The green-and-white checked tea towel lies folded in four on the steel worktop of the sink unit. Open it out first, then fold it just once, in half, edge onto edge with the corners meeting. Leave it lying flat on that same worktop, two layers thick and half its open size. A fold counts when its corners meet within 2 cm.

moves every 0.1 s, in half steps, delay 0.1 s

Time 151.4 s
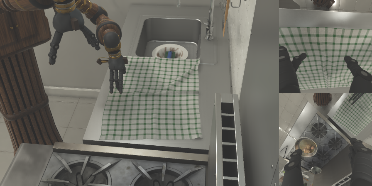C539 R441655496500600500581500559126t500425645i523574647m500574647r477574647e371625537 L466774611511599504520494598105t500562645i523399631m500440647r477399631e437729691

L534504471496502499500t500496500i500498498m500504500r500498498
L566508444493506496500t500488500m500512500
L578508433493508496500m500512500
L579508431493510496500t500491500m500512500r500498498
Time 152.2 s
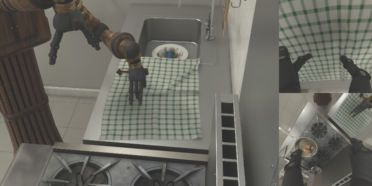C539 R441655496500600500581500559126t500425645i523574647m500574647r477574647e371625537 L493777588515599495529500596077t500549645i523400631m500455647r477400632e440738665

L578506433497510495500t500493500i500501500m500518498r500500499
L579506431497510495500t500497500i500498498m500501500r500497497
L578508433496510492500t500497500m500501500r500497497
L578508435496510492500t500499500i500496496m500491501
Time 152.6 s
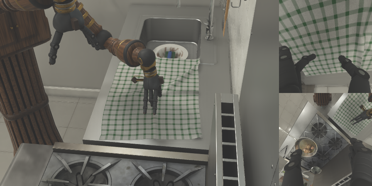C539 R441655496500600500581500559126t500425645i523574647m500574647r477574647e371625537 L511779573517598492536501593063t500545645i523402633m500464646r477402633e445737645

L576506434497510491500
L576504434495510488500i500496496
L578506435492510485500i500496496
L575510436493508483500i500493494
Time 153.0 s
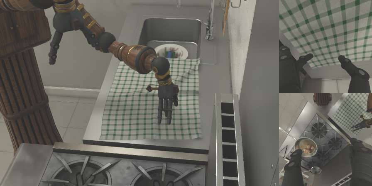C539 R441655496500600500581500559126t500425645i523574647m500574647r477574647e371625537 L528780558522597488543501590070t500545645i523402633m500457647r477402633e451729626

L563524449494508486500
L544536462495506488500i500496496
L523542482499504491500
L506542496
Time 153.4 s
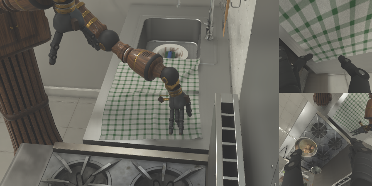C539 R441655496500600500581500559126t500425645i523574647m500574647r477574647e371625537 L540787548530594483548500588070t500545645i523398629m500457647r477402633e456718612

L501536503
L501526503
L499512502
L497510501
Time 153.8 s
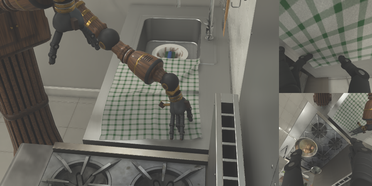C539 R441655496500600500581500559126t500425645i523574647m500574647r477574647e371625537 L540793547531593482549500587070t500545645i523398629m500457646r477402633e457714608

L494508494500502500500
L488508486502504501500
L485508481502504501500t500499500
L482508477502506501500m500496501
